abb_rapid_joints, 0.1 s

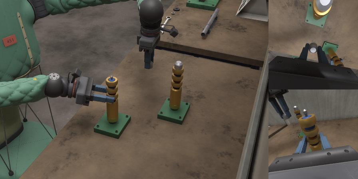R joints 102 62 -104 124 12 -33 85, 809 -193 143, 86 47 -18, 48 -88 0, 42. L joints 106 18 -89 76 103 -100 -111, 869 -24 212, 0 0 -100, 18 -98 0, 29. Torso joints 496. Camera 1404 -1092 914, -40 72 -57, 87 50 2
T_ROB_R: MoveAbsJ [102.4,62.4,-104.3,124.4,12.3,-32.6,85.1], vmax, fine, tool0;
T_ROB_R: g_MoveTo 41.9;
T_ROB_L: MoveAbsJ [106.2,18.5,-88.6,76.1,102.9,-99.8,-110.8], vmax, fine, tool0;
T_ROB_L: g_MoveTo 29.2;
Set_torso [496.3];

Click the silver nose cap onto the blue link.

T_ROB_R: MoveAbsJ [102.6,62.3,-105.0,124.4,13.1,-32.6,84.7], vmax, fine, tool0;
T_ROB_R: g_MoveTo 32.2;
T_ROB_L: MoveAbsJ [107.9,14.4,-87.6,74.1,104.5,-100.9,-108.2], vmax, fine, tool0;
T_ROB_L: g_MoveTo 19.2;
